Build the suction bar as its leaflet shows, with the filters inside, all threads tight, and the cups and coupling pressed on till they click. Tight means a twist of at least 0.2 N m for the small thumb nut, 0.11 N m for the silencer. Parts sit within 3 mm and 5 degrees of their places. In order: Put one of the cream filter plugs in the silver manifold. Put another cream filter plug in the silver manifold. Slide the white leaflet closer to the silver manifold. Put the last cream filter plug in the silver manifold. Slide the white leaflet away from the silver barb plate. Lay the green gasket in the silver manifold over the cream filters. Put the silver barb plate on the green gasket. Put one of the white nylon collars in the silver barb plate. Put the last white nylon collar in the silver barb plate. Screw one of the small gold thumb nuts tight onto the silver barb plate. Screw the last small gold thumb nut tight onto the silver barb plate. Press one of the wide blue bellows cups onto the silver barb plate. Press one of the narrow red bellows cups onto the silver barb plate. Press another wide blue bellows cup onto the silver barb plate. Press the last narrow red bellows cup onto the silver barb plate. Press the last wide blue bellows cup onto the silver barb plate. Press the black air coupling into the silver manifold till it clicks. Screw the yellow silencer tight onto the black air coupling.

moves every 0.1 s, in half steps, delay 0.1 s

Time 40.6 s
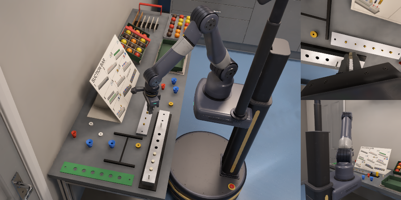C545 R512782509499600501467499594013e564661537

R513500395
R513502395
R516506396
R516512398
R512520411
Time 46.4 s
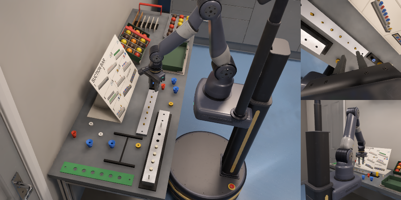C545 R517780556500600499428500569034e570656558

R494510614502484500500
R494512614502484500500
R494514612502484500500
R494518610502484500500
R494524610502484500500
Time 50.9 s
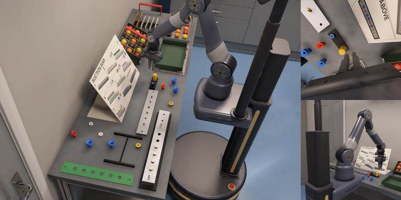C545 R514784602500600500410500544013e563662580

R508460401
R508470397
R507476394
R507482394
R507486392
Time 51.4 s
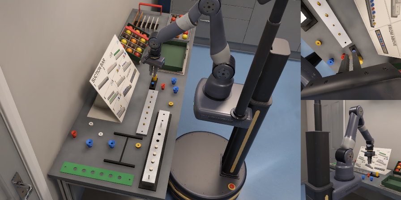C545 R516774574500600501410500544013e573655565

R507492392
R507496392
R507498392
R507500392
R506502390
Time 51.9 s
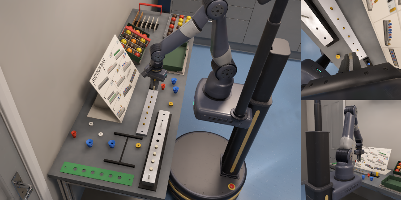C545 R518773544500600501410500544013e576654554

R506506390
R507508392
R507510392
R507514392
R505516394
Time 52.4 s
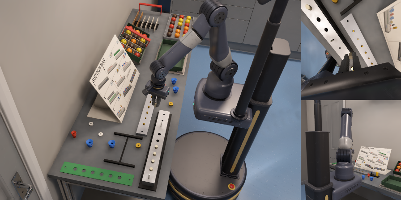C545 R520774514500600501410500544013e573656543

R505518394
R507522394
R507528395
R506534398
R504538412
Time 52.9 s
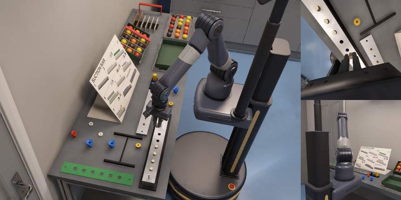C545 R521781485500600501410500544013e568663527

R505538441
R503530467496500501500
R500516488
R500506498
R500502502
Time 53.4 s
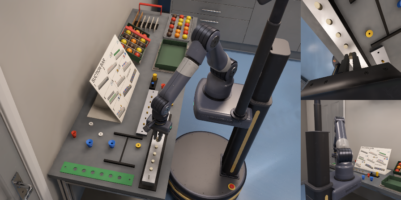C545 R522788474500600500410500544013e564670517

hold
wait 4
R501498504
hold
hold
hold
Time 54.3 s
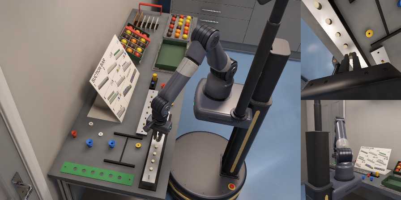C545 R522788474500600499410500544013e564670517

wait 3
R504502510
R507506517
R507510515
R506516509
R503518504
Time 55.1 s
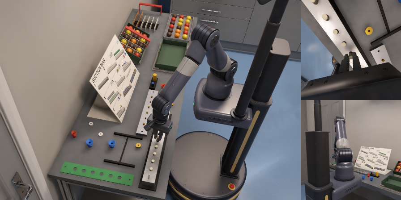C545 R523790476500600499410500544013e564669518

R500516502
R500514502
R502512502
R502508502
hold
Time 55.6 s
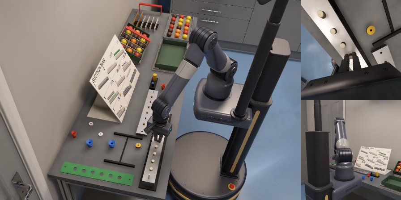C545 R523794477500600500410500544013e562671516

hold
R500502502500500500516
hold
hold
hold
R502490500
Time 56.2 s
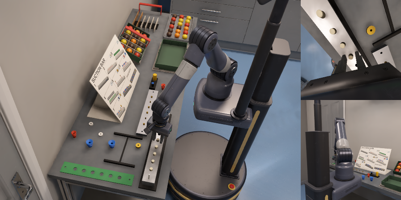C545 R523795477500600500410500544029e562672516

R502474502
R509454509500508500500
R526438522500522500500
R544432535500530500500
R558434547500534500500
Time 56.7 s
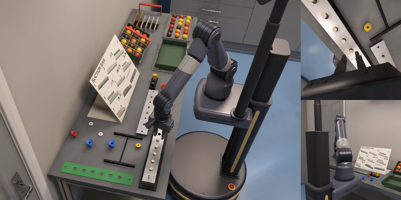C545 R525786478500600500414500551029e567666521

R556450548500532500500
R547474539500526498500
R530494525502516498500
R514502512502508500500
R505504503
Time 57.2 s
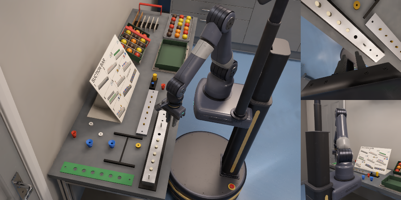C545 R538775489500600500429500571029e579656532

hold
hold
hold
B500499500
B500493500
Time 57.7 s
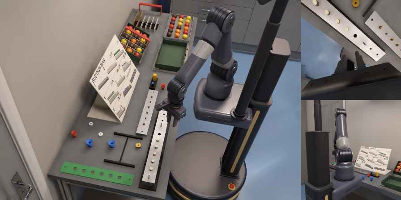C545 R539776489500600500430500572029e579657531

B501481500
B501468501
B502456501
B502448501
B502442501
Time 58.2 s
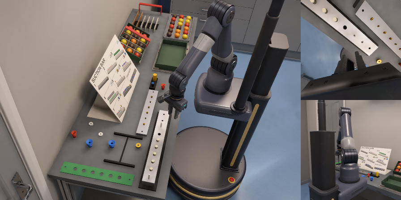C545 R541776504500600500430500572029e582656544

B502440502
B503439502
B503442501
B502450501
B501460501
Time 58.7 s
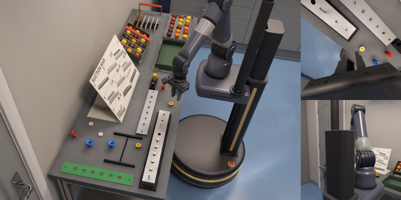C545 R547776536500600500430500571029e587656576

B501471501
B501485501
hold
R500500498
hold
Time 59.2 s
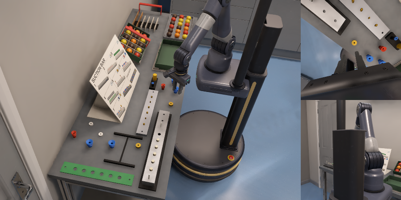C545 R549776546500600500430500571029e589657589

hold
R490474514492498499497
R476450528486496498507
R461444549479494497500
R449452561477492498500
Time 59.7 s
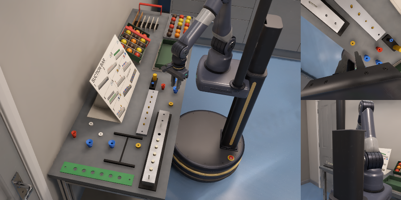C545 R545769549501600493428506569026e591654594

R440460568477492498500
R437464571475492498500
R437470571475492498500
R437474573478494500500
R437476573478494500500
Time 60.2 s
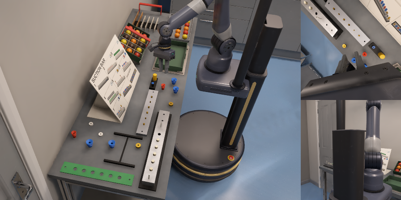C545 R528759568505595470424523560026e590652606

R437478573476492500500
R437482571476492500500
R437482571478494500500
R435482571478494502500
R435484571476494502500
